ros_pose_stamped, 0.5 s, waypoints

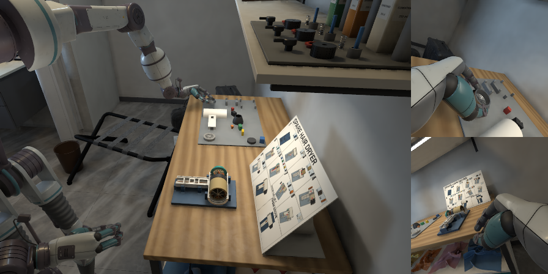R 383 4 67, 8 86 -50, 97 5 25, 6, tips 22 45 153, 30 71 155, 6 71 154. L 302 990 63, 91 7 -41, 8 -100 0, 27, tips 21 -25 153, 22 -89 155, 9 -56 79. Base. Camera 817 -338 728, -31 77 -56, 92 38 2
right_pose: {position: {x: 0.3833, y: 0.0037, z: 0.0668}, orientation: {x: -0.549, y: -0.669, z: -0.415, w: 0.281}}
right_gripper: {position: 0.0060}
right_thumb: {thumb_x: 0.0216, thumb_y: 0.0447, thumb_z: 0.1532}
right_index: {index_x: 0.0298, index_y: 0.0712, index_z: 0.1547}
right_middle: {middle_x: 0.0058, middle_y: 0.0710, middle_z: 0.1543}
left_pose: {position: {x: 0.3023, y: 0.9903, z: 0.0626}, orientation: {x: -0.838, y: -0.034, z: -0.544, w: 0.021}}
left_gripper: {position: 0.0267}
left_thumb: {thumb_x: 0.0212, thumb_y: -0.0251, thumb_z: 0.1531}
left_index: {index_x: 0.0220, index_y: -0.0888, index_z: 0.1548}
left_middle: {middle_x: 0.0086, middle_y: -0.0556, middle_z: 0.0788}
base: {forward: 0.0000, left: 0.0000, turn_left: 0.000}

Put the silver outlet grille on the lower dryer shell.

right_pose: {position: {x: 0.3834, y: 0.0035, z: 0.0669}, orientation: {x: -0.548, y: -0.670, z: -0.415, w: 0.281}}
right_gripper: {position: 0.0063}
right_thumb: {thumb_x: 0.0217, thumb_y: 0.0452, thumb_z: 0.1526}
right_index: {index_x: 0.0298, index_y: 0.0715, index_z: 0.1548}
right_middle: {middle_x: 0.0058, middle_y: 0.0713, middle_z: 0.1546}
left_pose: {position: {x: 0.3704, y: 0.8581, z: 0.1228}, orientation: {x: -0.886, y: 0.119, z: -0.417, w: -0.166}}
left_gripper: {position: 0.0115}
left_thumb: {thumb_x: 0.0215, thumb_y: -0.0331, thumb_z: 0.1520}
left_index: {index_x: 0.0230, index_y: -0.0809, index_z: 0.1537}
left_middle: {middle_x: 0.0087, middle_y: -0.0549, middle_z: 0.0794}
